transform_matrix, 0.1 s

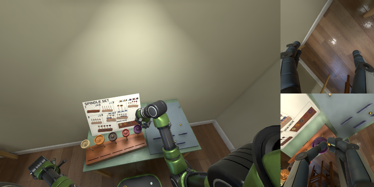R 428 -75 1040, 0 0 -100, -50 -86 0, 1, tips 0 -9 145, 12 9 146, -12 8 146. L 322 558 741, 30 29 -91, -71 -57 -42, 126, tips 0 75 145, 12 -74 147, -12 -74 147. Base. Head -9 49. Camera 110 -10 1716, 65 -10 -75, -15 -99 0
right matrix: 0.863 -0.505 0.003 0.428 -0.505 -0.863 -0.001 -0.075 0.003 -0.001 -1.000 1.040; gripper: 0.001; thumb: 0.000 -0.009 0.145; index: 0.012 0.009 0.146; middle: -0.012 0.008 0.146
left matrix: 0.640 -0.707 0.299 0.322 -0.767 -0.572 0.291 0.558 -0.035 -0.416 -0.909 0.741; gripper: 0.126; thumb: 0.000 0.075 0.145; index: 0.012 -0.074 0.147; middle: -0.012 -0.074 0.147
base: 0.000 0.000 0.000
head: -0.152 0.850

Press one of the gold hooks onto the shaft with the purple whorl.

right matrix: 0.864 -0.504 0.002 0.417 -0.504 -0.864 0.002 -0.057 0.000 -0.003 -1.000 1.040; gripper: 0.000; thumb: 0.000 -0.007 0.145; index: 0.012 0.007 0.146; middle: -0.012 0.007 0.146
left matrix: 0.640 -0.707 0.299 0.322 -0.767 -0.571 0.292 0.558 -0.035 -0.416 -0.908 0.741
